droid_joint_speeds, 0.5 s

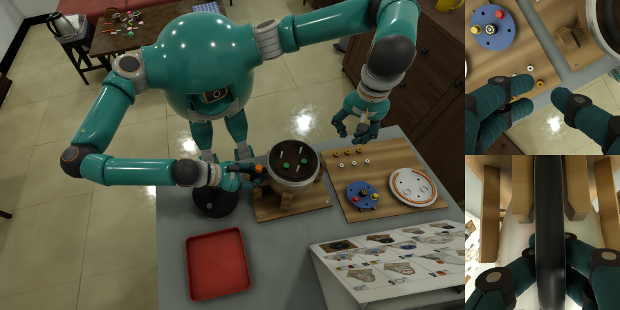R joints 101 54 -70 107 106 -34 -116, 484 98 131, 1 84 -54, -100 1 0, 0, tips 0 14 137, 12 -2 141, -12 -6 141. L joints 138 91 -90 100 -67 101 -88, 478 338 253, -1 1 -100, -59 -80 0, 14, tips 0 16 145, 12 -15 147, -12 -15 147. Torso joints 375. Base. Camera 798 20 784, -54 1 -84, 19 97 -11

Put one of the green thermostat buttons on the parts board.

[0.00, 0.00, 0.00, 0.00, 0.00, 0.00, 0.00, 1.00, 0.000, 0.000, 0.000, 0.000, 0.000, 0.000, 0.000, 0.000, 0.000, 0.02, -0.47, 0.00, 0.00, 0.07, -0.17, -0.09, 0.89, 0.000, 0.000, 0.000, 0.000, 0.000, 0.000, 0.000, 0.000, 0.000, 0.001, 0.000, 0.000, 0.000]
